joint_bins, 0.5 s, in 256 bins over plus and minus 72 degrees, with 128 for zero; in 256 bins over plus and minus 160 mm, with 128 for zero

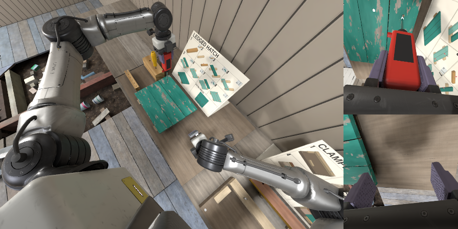R joints 79 23 -98 134 57 -84 -50, 337 -5 192, 25 19 -95, -24 -94 -25, 94. L joints 92 58 -93 87 99 -87 103, 558 385 273, -4 -13 -99, 96 -27 0, 42. Torso joints 347. Base. Head 41 68. Camera 203 38 711, 28 25 -93, 66 -75 0

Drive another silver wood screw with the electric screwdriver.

128 128 128 128 128 128 128 254 128 127 128 126 128 128 127 84 128 128 128 128 128 128
